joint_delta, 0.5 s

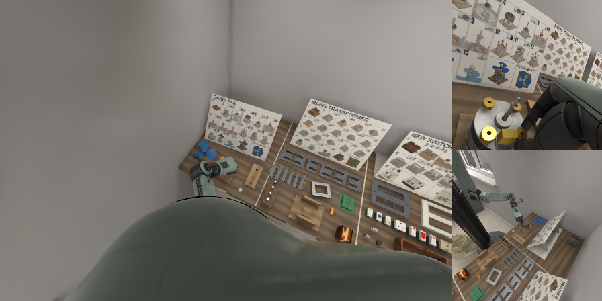R joints 4 -1 92 -42 -76 80, 523 -162 103, 12 -9 -99, 22 -97 12, 6, tips 19 38 148, 21 73 150, 8 54 75, -13 52 67. Torso joints 834. Base. Head -17 57. Camera 92 -21 1001, 52 -16 -84, -30 -95 0

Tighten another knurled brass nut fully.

R498500500498505505506t495495499i499505499m500500501r500499502 B500500500
